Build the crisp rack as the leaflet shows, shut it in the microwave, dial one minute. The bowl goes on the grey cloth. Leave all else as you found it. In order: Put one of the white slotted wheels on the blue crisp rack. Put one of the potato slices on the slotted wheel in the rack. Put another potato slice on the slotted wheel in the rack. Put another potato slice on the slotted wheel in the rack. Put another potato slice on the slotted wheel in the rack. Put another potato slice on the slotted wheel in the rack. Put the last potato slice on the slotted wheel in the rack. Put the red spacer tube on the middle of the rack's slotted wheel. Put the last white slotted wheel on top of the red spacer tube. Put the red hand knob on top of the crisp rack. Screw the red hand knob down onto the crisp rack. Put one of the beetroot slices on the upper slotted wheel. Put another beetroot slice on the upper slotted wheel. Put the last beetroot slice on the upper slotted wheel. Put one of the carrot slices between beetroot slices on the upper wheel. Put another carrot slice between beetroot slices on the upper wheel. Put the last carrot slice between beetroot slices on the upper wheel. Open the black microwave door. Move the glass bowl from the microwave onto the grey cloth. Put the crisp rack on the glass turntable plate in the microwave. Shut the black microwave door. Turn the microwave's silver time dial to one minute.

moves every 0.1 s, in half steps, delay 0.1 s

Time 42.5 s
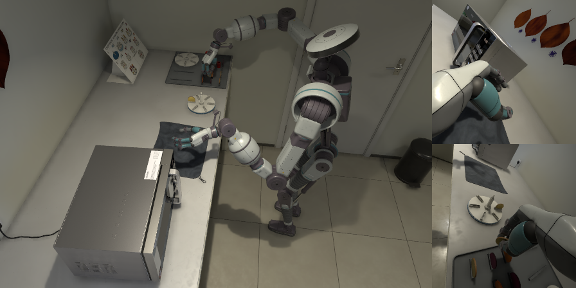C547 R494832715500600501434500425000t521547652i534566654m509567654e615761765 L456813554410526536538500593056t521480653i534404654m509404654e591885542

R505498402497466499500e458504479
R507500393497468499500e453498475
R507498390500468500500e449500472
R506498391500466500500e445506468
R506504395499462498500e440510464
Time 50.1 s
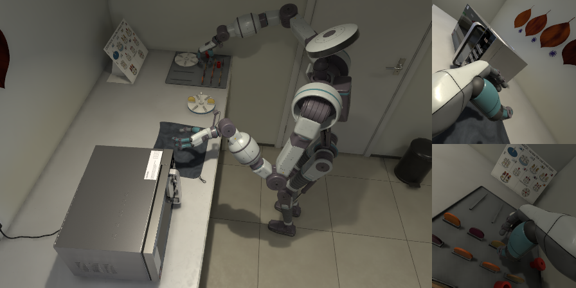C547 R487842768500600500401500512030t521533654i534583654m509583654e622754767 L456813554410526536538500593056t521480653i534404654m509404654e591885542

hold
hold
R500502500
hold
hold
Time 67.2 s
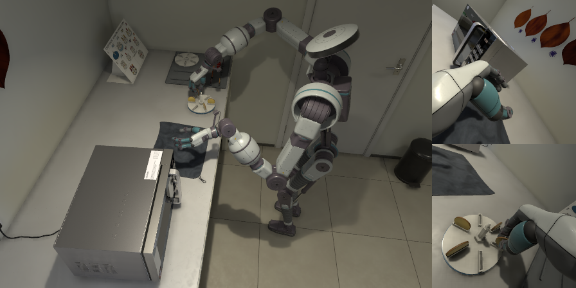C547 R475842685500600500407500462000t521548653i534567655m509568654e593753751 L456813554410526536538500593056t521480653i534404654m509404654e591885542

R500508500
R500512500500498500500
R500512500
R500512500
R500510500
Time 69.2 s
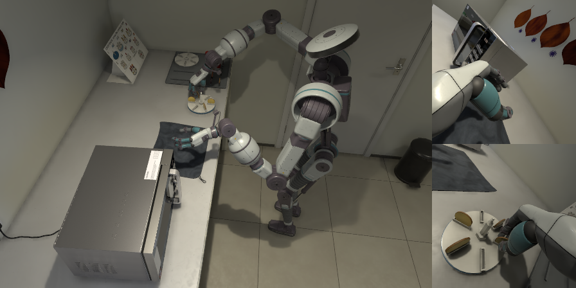C547 R475848685500600500408500462011t522542653i534574655m509574655e592756751 L456813554410526536538500593056t521480653i534404654m509404654e591885542

Rt500490500i500510500m500509500
Rt500494500i500506500
hold
Rt500499500
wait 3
R500490500
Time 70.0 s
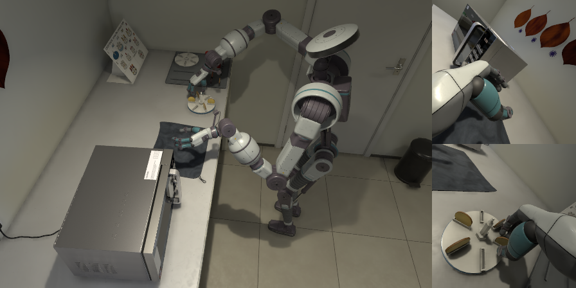C547 R475848685500600500408500462030t521533653i534583655m510583655e592756751 L456813554410526536538500593056t521480653i534404654m509404654e591885542

R500472500e504482498
R504450507500502500500e514470504
R515432519500506500500e527462513
R537442539499514498500e548464527
R555460561500522500500e568468539
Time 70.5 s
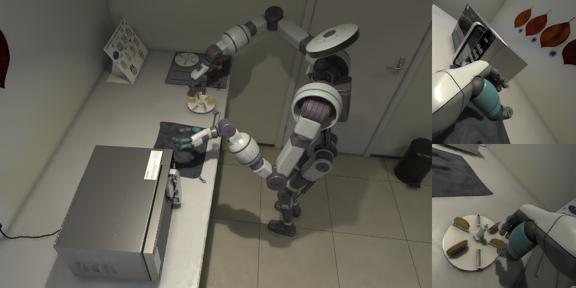C547 R478836689500600500406500466030t521533653i534583655m510583655e598749753 L456813554411526536538500593056t521480653i534404654m509404654e591885542

R568482577500528500500e580478544
R573496583499530498500e585490546
R571488583500530500500e587488540
R571490580502528499500
R573496579501530497500
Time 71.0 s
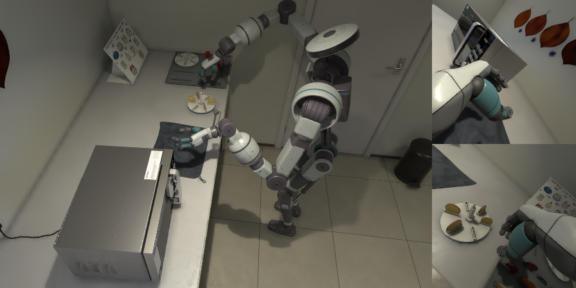C547 R497832709499600500400499491030t521533653i534583655m510583655e621746765 L456813554411526537538500593056t521480653i534404654m509404654e591885542

R572502582501532497500e587510533
R563518573499528498500e572514525
R549540555500520500500e550520517
R530552536502510499500
R513546516502504499500
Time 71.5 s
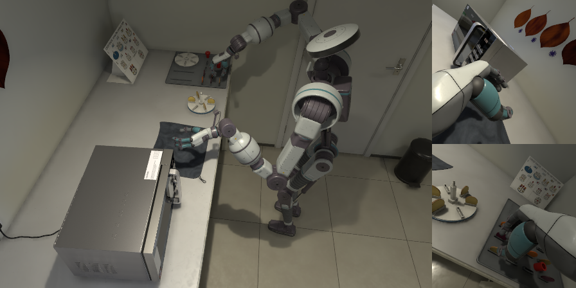C547 R511837725499600499401499512030t521533653i534583655m510583655e636749770 L456813554411526536538500593056t521480653i534404654m509404654e591885542

R502532504
R499516498
hold
hold
hold
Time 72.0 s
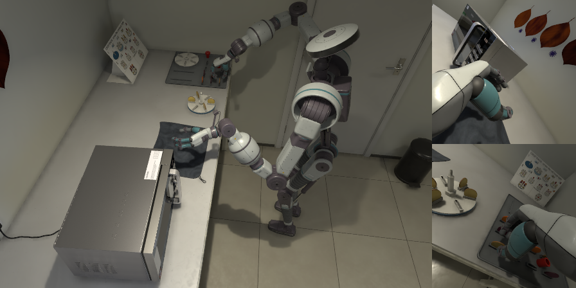C547 R511843726500600500401500513030t521533653i534583655m510583655e637752771 L456813554410526536538500593056t521480653i534404654m509404654e591885542

R500516500t500504500i500496500m500496500
R500532500t500506500i500495500m500494500
R500538500i500495500
R500532500t500505500i500494500m500494500
R500518500500500500500t500504500i500495500m500494500
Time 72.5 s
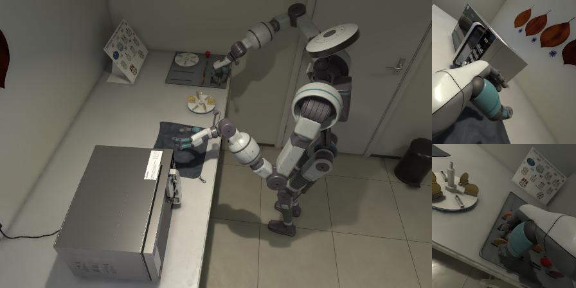C547 R512849726500600500401500513018t522539653i534577655m510577655e635756771 L456813554411526536538500593056t521480653i534404654m509404654e591885542

R502508499t500504500i500494500m500494500
Rt500505500i500494500m500494500
Rt500505500i500494500m500494500
Rt500505500i500494500m500494500
Rt500505500i500494500m500495500
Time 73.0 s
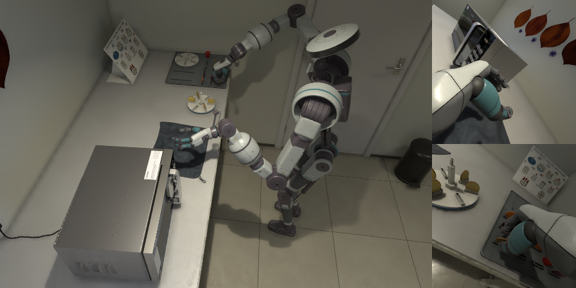C547 R512850726500600500401500513002t522545654i534569655m510568655e635756771 L456813554410526536538500593056t521480653i534404654m509404654e591885542

Rt500502499i500498499m499498499
Rt500506498i499498499m499497498
Rt501511496i498496498m499495497
Rt501512496i499495498m499494497
Rt501512496i499494498m499493497
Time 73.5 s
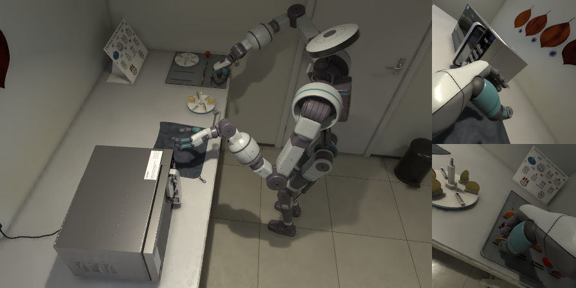C547 R512850726500600500401500513000t522547653i533567655m509567655e635756771 L456813554411526536538500593056t521480653i534404654m509404654e591885542

hold
hold
R500480500e502484499
R499456498e505472497
R495426491
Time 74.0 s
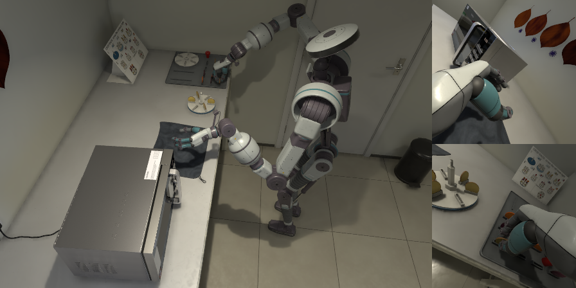C547 R512848726500600500401500513000t522547653i534567655m509566655e635755771 L456813554411526536538500593056t521480653i534404654m509404654e591885542

R492412480500502500500
R476424454499510498500e467460484
R457444428499518498500e429460472
R444460407502522499500e405462462
R442470402502522499500e397470455
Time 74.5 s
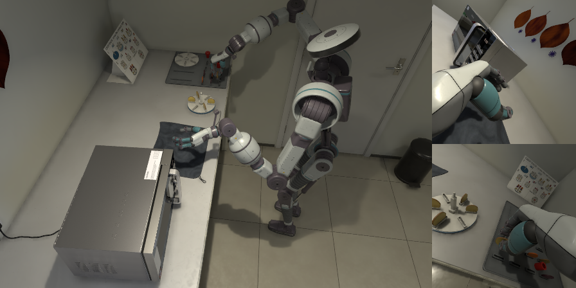C547 R504830712500600499403500523000t522547653i534567655m509566655e625745766 L456813554410526536538500593056t521480653i534404654m509404654e591885542

R442468402502522499500e398466448
R447474404500522500500e396470440
R447476404501522502500e397472432
R442480404501522502500e398476427
R440486403502520499500e400482422
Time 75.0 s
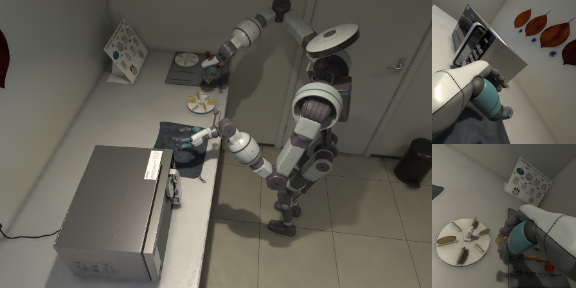C547 R490822687500600499409500542000t522547653i534567655m509566655e599737750 L456813554410526536538500593056t521480653i534404654m509404654e591885542

R440492403502520499500e402490416
R442494402500520500500e406494412
R445502405501520502500e411498409
R451524415501518502500e420510413
R459552431501514502500e431528425
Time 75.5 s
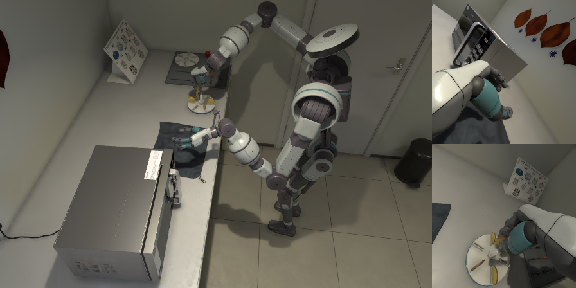C547 R475823663500600500418501558000t522547653i534567655m509566655e575736728 L456813554410526536537500593056t521480653i534404654m509404654e591885542

R475578461500508500500e452542455
R491590487e470548482
R499576503e485542497
R502546504e493526499
R503522501
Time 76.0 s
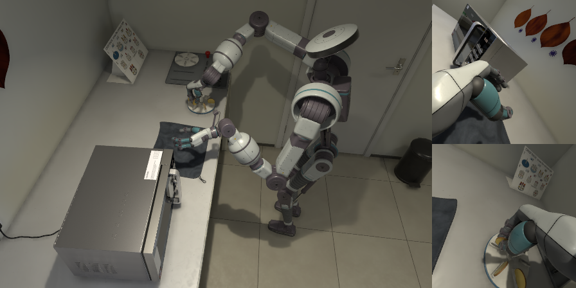C547 R472841658501600500420501561000t522547653i534567655m509566655e567746721 L456813554410526536538500593056t521480653i534404654m509404654e591885542

hold
hold
hold
hold
hold
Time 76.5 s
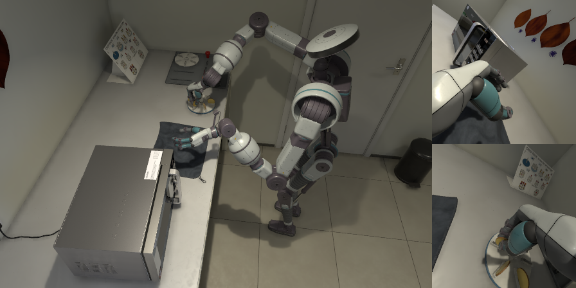C547 R472842658500600500420500560000t522547653i534567655m509566655e567747722 L456813554411526536538500593056t521480653i534404654m509404654e591885542

R501500502
hold
hold
Rt500511497i498493498m500494497
hold
hold
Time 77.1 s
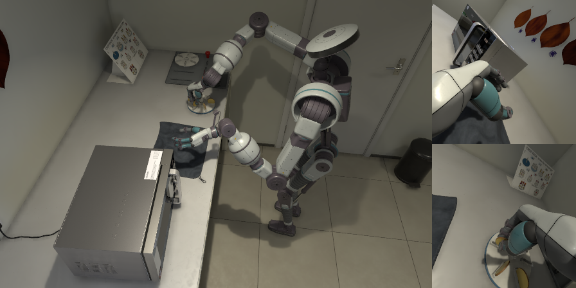C547 R472842658500600500420500560000t521547653i533567655m509566655e567747722 L456813554410526536538500593056t521480653i534404654m509404654e591885542

R500502500
R498506501501502502500
R496512502
R496512502
R496512502
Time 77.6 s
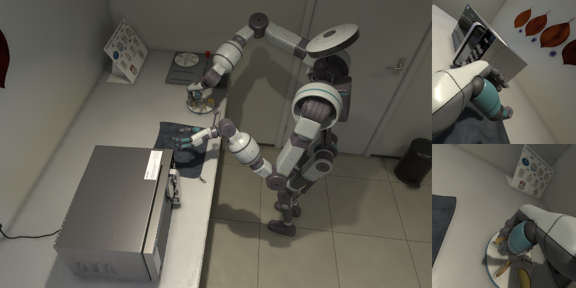C547 R472844658500600500421500561000t521547653i533566655m509566655e567748721 L456813554411526536538500593056t521480653i534404654m509404654e591885542

R498512501
R500512500
R500510500
R500510500
R500508500
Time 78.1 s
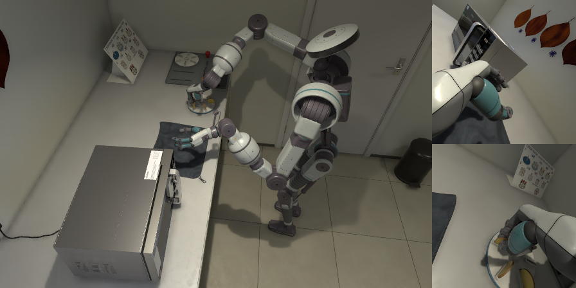C547 R471847658500600500421500561000t521547653i533566655m509566655e566750721 L456813554410526536538500593056t521480653i534404654m509404654e591885542

R500504500
hold
hold
Rt500509497i499495498m499495498
Rt500503499i500498499m500498499
